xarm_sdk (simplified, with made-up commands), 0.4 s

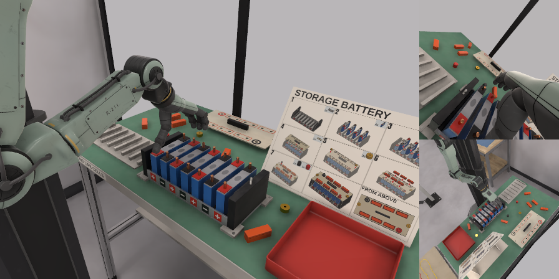R 201 300 995, 2 -2 -100, 40 91 -1, 115, tips 19 -35 135, 27 146 135, 5 147 136, -16 147 131. Base. Camera 418 -408 1414, -15 86 -49, 98 18 2
arm.set_servo_cartesian([201.1, 300.1, 995.2, -179.4, 1.4, 156.2])
arm.set_gripper_position(850)
arm.move_thumb(19.0, -34.6, 135.1)
arm.move_index(27.2, 145.5, 135.4)
arm.move_middle(5.1, 146.7, 135.6)
arm.move_ring(-15.7, 147.0, 131.1)
base.move(0.0, 0.0, 0.0)

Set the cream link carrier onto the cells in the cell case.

arm.set_servo_cartesian([201.1, 300.0, 1005.0, -179.3, 1.5, 156.2])
arm.move_thumb(19.8, -34.0, 135.7)
arm.move_index(27.3, 145.5, 135.5)
arm.move_middle(5.1, 146.2, 135.2)
arm.move_ring(-15.7, 146.9, 131.1)
base.move(0.1, 0.0, 0.0)
